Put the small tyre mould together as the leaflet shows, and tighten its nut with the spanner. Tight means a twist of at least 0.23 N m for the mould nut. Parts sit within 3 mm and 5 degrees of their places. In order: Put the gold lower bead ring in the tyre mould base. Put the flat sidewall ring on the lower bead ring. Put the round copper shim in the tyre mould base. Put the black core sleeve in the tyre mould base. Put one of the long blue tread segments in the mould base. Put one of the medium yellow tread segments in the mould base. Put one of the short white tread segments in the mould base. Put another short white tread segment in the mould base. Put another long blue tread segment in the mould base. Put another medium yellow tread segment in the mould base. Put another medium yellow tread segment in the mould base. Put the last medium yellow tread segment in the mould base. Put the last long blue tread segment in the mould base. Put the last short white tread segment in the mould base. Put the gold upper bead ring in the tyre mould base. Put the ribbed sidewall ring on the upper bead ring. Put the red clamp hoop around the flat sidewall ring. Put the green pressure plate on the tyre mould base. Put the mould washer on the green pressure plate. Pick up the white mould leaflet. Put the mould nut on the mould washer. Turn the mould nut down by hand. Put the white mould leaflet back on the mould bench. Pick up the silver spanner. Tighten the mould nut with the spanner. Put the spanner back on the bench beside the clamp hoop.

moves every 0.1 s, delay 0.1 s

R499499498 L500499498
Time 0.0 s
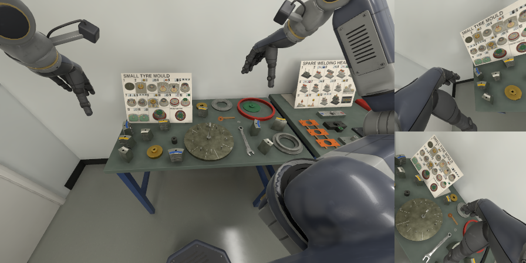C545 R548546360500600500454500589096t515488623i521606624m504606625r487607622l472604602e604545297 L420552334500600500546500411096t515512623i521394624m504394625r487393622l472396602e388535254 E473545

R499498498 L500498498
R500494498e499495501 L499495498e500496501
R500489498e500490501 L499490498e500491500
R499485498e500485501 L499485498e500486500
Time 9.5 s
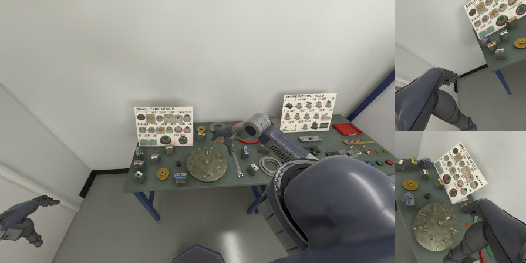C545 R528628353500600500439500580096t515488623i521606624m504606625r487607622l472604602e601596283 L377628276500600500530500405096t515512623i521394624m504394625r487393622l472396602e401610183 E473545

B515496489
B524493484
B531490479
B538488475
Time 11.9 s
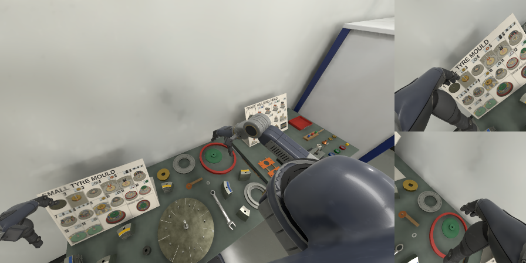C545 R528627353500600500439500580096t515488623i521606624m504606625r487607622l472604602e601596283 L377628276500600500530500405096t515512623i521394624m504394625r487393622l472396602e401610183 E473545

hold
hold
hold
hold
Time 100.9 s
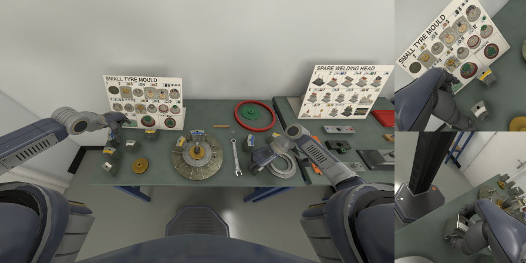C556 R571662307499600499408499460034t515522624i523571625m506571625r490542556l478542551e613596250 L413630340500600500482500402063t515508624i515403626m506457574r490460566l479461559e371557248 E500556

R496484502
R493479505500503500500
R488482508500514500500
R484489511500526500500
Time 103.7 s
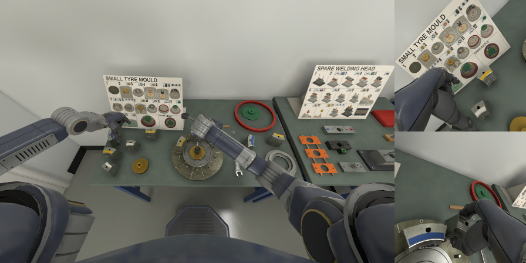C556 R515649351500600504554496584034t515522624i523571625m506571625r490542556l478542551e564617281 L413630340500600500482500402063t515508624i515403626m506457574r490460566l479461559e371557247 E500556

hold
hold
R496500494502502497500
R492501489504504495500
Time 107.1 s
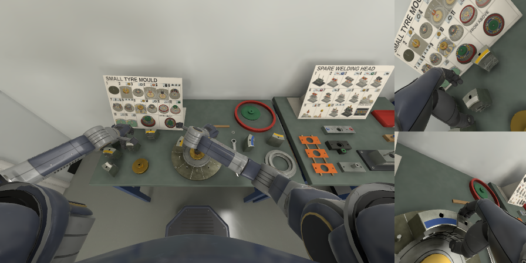C556 R512653346506599509557489581054t515513624i524581625m506582625r490541559l478540553e561617281 L410649338480598502494500400073t515497625i524411626m506408625r490460565l479461559e374574250 E500556

R517471497499496501500r500499505l501500505 Lt500502500i500498500
R533476496498491501500t500501500 Lt500503500
R547482494498485501500r500501503l500500504e536507469
R555485493498483501500r500500502e537508459
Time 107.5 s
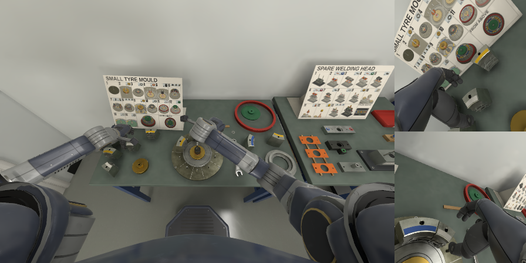C556 R520643346505600508551491586055t515512624i524581625m506582625r490540564l479539558e567618278 L410649338480598502494500400074t515498624i524409626m506409625r490460566l479461560e374574249 E500556

R558486492498482501500r500500501e530507456
R559486493498482501500e525504458
R559486493498483500500e523499465
R559487493497483500500e524493472
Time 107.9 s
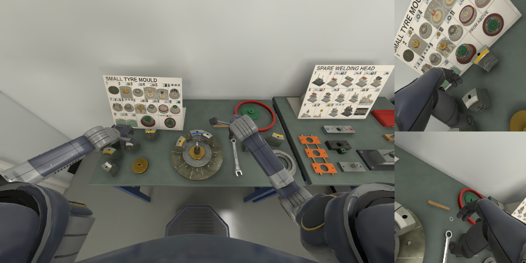C556 R544636343501600506526494596054t515512624i524581625m506582625r490540566l478539560e580621259 L410648338480598502494500400074t515498624i524409626m506409625r490460566l479461560e374574250 E500556

R559487493497482500500e527489478
R559487493498482500500e529485483
R556488493498483500500e529482487
R545494495498486500500
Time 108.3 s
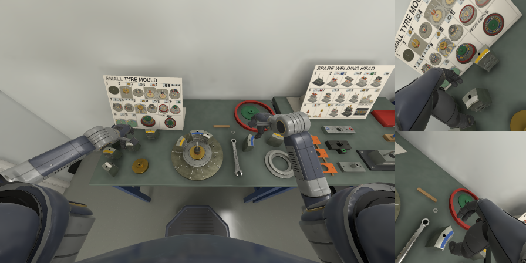C556 R570630340500600502499498600054t515512624i524581625m506582625r490540566l478539560e592617248 L410648338480598502494500400074t515498624i524409626m506409625r490460566l479461560e374574250 E500556

R532500496499490500500
R516502497499495500500
R504501498
hold
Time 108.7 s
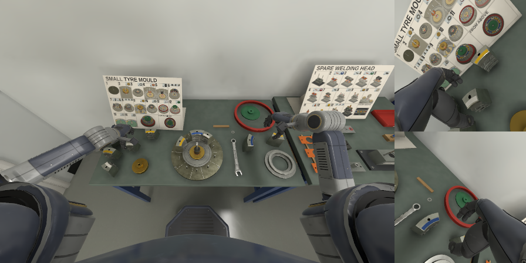C556 R584629339500600500483500599054t515512624i524581625m506582625r490540566l478539560e598612244 L410648338480598502494500400074t515498624i524409626m506409625r490460566l479461560e374574250 E500556

hold
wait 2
L500499499
L499499499
hold
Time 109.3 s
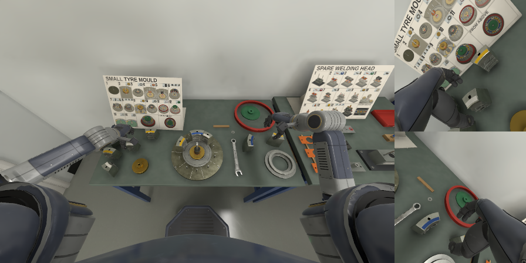C556 R584630338500600500483500599054t515512624i524581625m506582625r490540566l478539560e598612244 L410648338480598502494500400074t515498624i524409626m506409625r490460566l479461560e374574250 E500556

hold
hold
L502510498500499500500t500492500i500508500m500508500
L504521497t500488500i500511500m500512500
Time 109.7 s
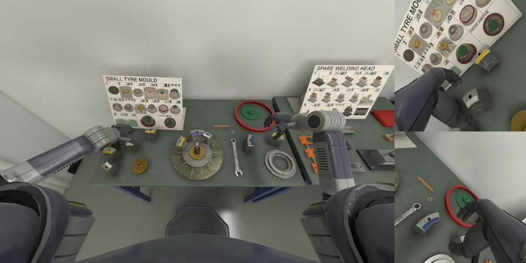C556 R584630338500600500483500599054t515512624i524581625m506582625r490540566l478539560e598612244 L410649338480598502494500400073t515497624i524409626m506409625r490460566l479461560e374574250 E500556

L504525497t500489500i500511500m500512500
L501524498t500490500i500512500m500512500
L500519499t500490500i500512500m500512500
L500513499t500491500i500513500m500512500
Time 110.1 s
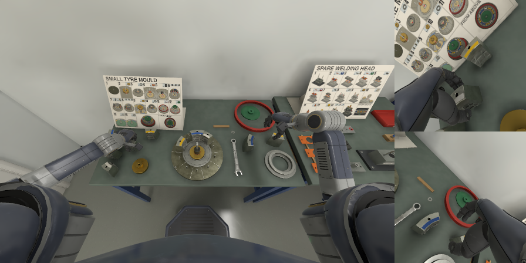C556 R584630338500600500483500599054t515512624i524581625m506582625r490540566l478539560e598612244 L411660337480598501495500400040t515482625i524427626m506427626r490460566l479461560e377583249 E500556

L500507498t500497500i500502500m500502500
Lt501484497i499508498m500507497r500500498l500500499
R500499499 L500501498t503466489i498515494m500514493r500500497l501500497
Lt505456481i497523492m499521490r500500497
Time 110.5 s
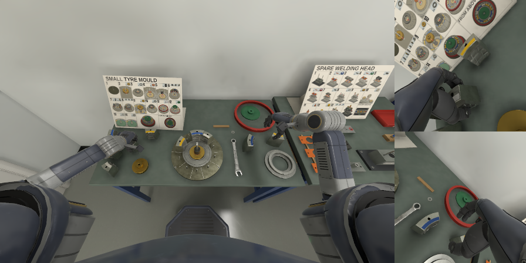C556 R584630338500600500483500599054t515512624i524581625m506582625r490540566l478539560e598612244 L411662337480598502495501400036t515480625i524429626m506429625r490460565l478461559e377585249 E500556

Lt505458482r500500497l501499497
Lt505457482i497526492m499523491r500500497
Lr500500497l500500498
Lr500500497l500500498
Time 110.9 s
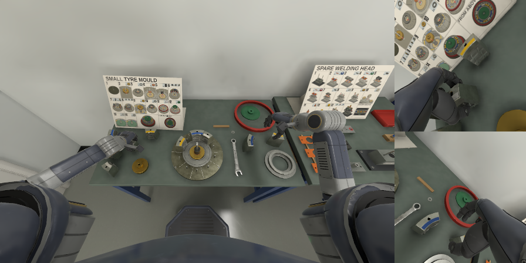C556 R584630339500600500483500599054t515512624i524581625m506582625r490540566l478539560e598612244 L411662337480598502495501400034t515478624i524429625m505430625r490460561l479460555e377585249 E500556

hold
Lr500499497l500499498
hold
hold
Lr499499499l500499498
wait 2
L500495499r500499499
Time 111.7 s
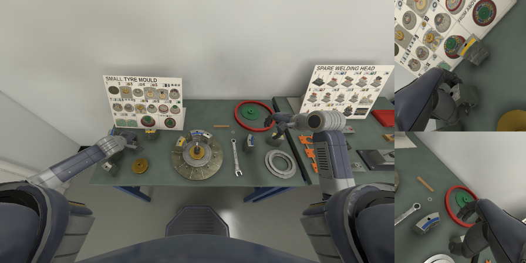C556 R584629339500600500483500599054t515512624i524581625m506582625r490540566l478539560e598612244 L411662337480598502495501400034t515478624i524429626m506430625r490458557l478458551e377585248 E500556

L500489499e496489505
L500479500500500501500
L501470499
L501465499
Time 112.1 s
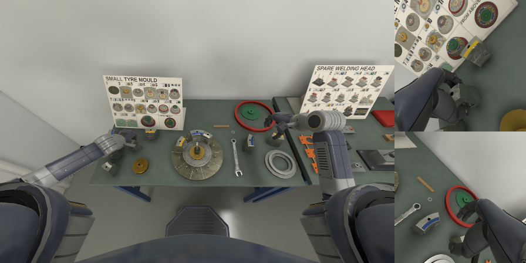C556 R584629338500600499483500599054t515512624i524581625m506582625r490540566l478539560e599612244 L411656337479598501495500400034t515478624i524429626m506430625r490458556l478458551e375579249 E500556

L500465499
L500466499
L501466499e494474503
L501467499
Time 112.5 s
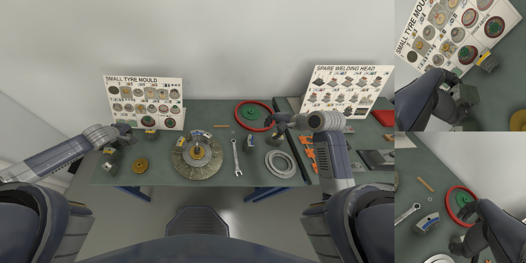C556 R584629338500600500483500599054t515512624i524581625m506582625r490540566l478539560e598612244 L411643337479598501495500400034t515478624i524429626m506430625r490458556l478458551e373572249 E500556

L503468500
L510475501500497500500t503457482r500499500
L521484504500494500500
L536492507500491499500e510511540
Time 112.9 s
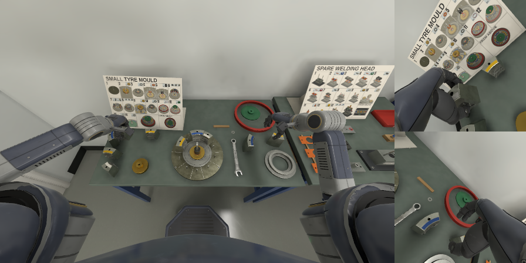C556 R584630338500600500483500599054t515512624i524581625m506582625r490540566l478539560e598612244 L413630337479598501497500400034t515478624i524429626m506430625r490457556l478458551e372564251 E500556

L548497510501488500500e518517555
L555499511501485500500e528519565
L557499511501484500500e538518567
L557498511501485500500e547517563
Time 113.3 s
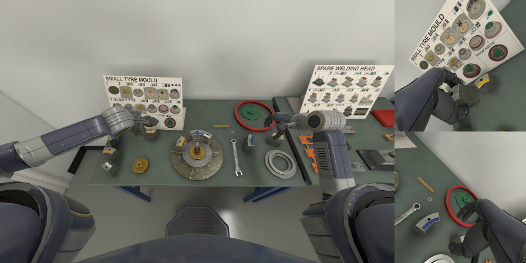C556 R584629338500600499483501599054t515512624i524581625m506582625r490540566l478539560e599612244 L435629342480598497518501402034t513478624i524430626m506429626r490457556l478458551e384572281 E500556

L557498511501485500500t507457482m500524489e554515557
L557499510501485501500e559511551
L557499510501485501500e563509543
L556498511501485500500e565507534
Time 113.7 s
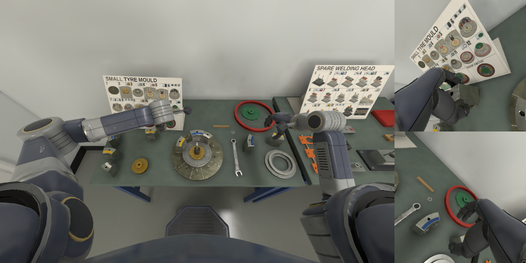C556 R584630338500600500483500599054t515512624i524581625m506582625r490540566l478539560e598612244 L457629347480598495538502407034t514478624i525430626m508429626r490457556l478458551e403577299 E500556

L552500510501487500500e561503525
L538508506501491500500e545503514
L521517502501495500500e528507505
L508528500501498500500e514513498
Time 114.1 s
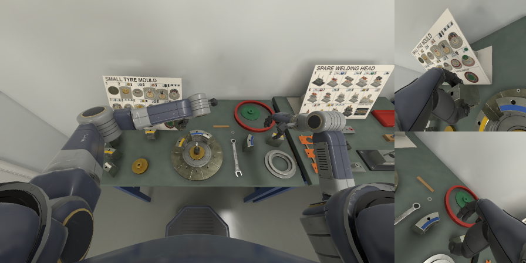C556 R584630338500600499483500599054t515512624i524581625m506582625r490540566l478539560e597612244 L479631351481598492555503417034t514478624i525430626m509430625r490457556l478458551e428580310 E500556

L500536500e506516495
L499537499t507457481e504515494
L499531499e504513495
L499517499e502507497
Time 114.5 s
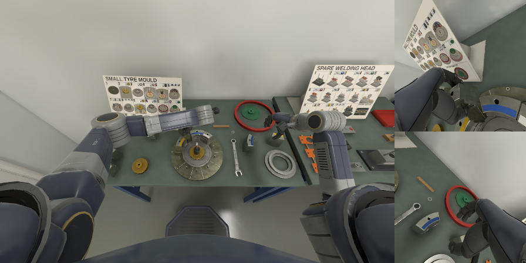C556 R584630338500600500483500599054t515512624i524581625m506582625r490540566l478539560e598612244 L481646351481598492557504418034t514478624i525430626m509430625r490457556l478458551e433586308 E500556

hold
hold
L499498498
hold
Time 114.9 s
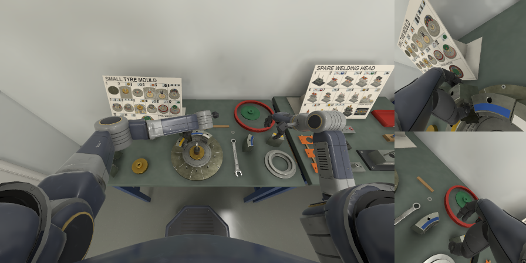C556 R584630338500600500483500599054t515512624i524581625m506582625r490540566l478539560e598612244 L481650351481598492557504418034t515478624i525430626m509430625r490457556l478458551e433588307 E500556

Lt507457482
hold
L499499499
hold
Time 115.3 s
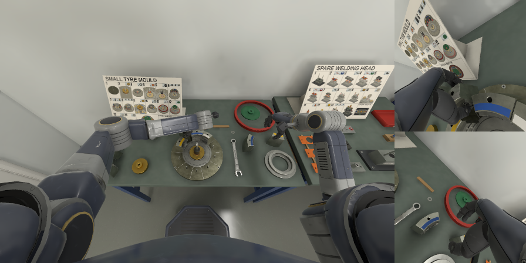C556 R584630338500600500483500599054t515512624i524581625m506582625r490540566l478539560e598612244 L481650351481598492557504418034t517479624i525430626m509430625r490457556l478458551e433588307 E500556

hold
hold
L502499493501499500500
L505499487501500501500
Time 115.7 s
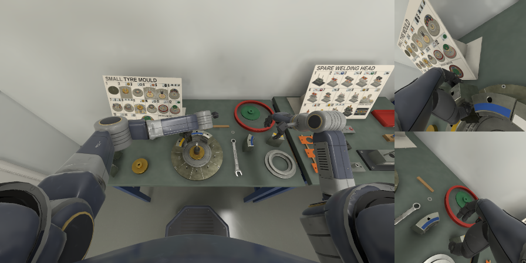C556 R584630338500600500483500599054t515512624i524581625m506582625r490540566l478539560e598612244 L481650351481598492557504418034t518479624i525430626m509430625r490457556l478458551e433588307 E500556

L506500486501500501500
L505501489
L503503493
L500505497
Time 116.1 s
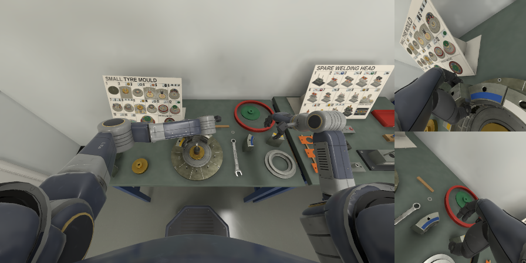C556 R584630338500600500483500599054t515512624i524581625m506582625r490540566l478539560e598612244 L484651347480598493557506418034t518479624i525430626m509430625r490457556l478458551e434590307 E500556

L499508499
L499510499
L499510499
L500508498
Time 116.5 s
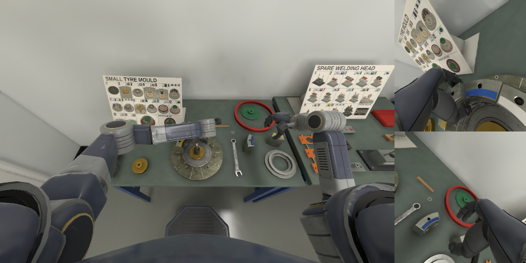C556 R584630338500600499483500599054t515512624i524581625m506582625r490540566l478539560e598612244 L484655346480598493557506418034t518479624i525429626m509430625r490457556l478458551e435592306 E500556

L500504498
hold
hold
Lt503457482m496524489
